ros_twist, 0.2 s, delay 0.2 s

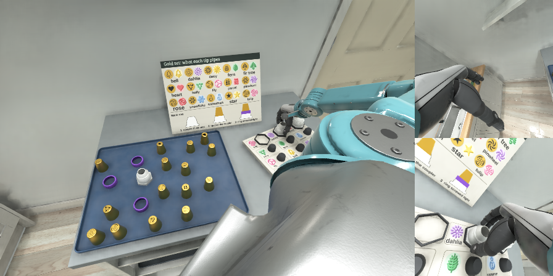R 213 -717 872, 0 0 -100, 65 -76 0, 53, tips 15 13 125, 21 80 126, 4 80 126. L 520 226 1426, 0 0 -100, -100 0 0, 96, tips 15 12 123, 21 -106 124, 4 -106 125. Base. Head -52 46. Camera 104 -63 1405, 43 -55 -72, -79 -62 0

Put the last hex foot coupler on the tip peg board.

right_twist: {linear: {x: 0.000, y: 0.001, z: 0.024}, angular: {x: 0.00, y: 0.00, z: 0.00}}
right_gripper: {position: 0.057}
right_thumb: {thumb_x: 0.000, thumb_y: 0.000, thumb_z: 0.000}
right_index: {index_x: 0.000, index_y: 0.000, index_z: 0.000}
right_middle: {middle_x: 0.000, middle_y: 0.000, middle_z: 0.000}
left_twist: {linear: {x: 0.000, y: 0.000, z: 0.000}, angular: {x: 0.00, y: 0.00, z: 0.00}}
left_gripper: {position: 0.096}
left_thumb: {thumb_x: 0.000, thumb_y: 0.000, thumb_z: 0.000}
left_index: {index_x: 0.000, index_y: 0.000, index_z: 0.000}
left_middle: {middle_x: 0.000, middle_y: 0.000, middle_z: 0.000}
cmd_vel: {linear: {x: 0.000, y: 0.000}, angular: {z: 0.00}}
head: {pan: 0.00, tilt: 0.00}
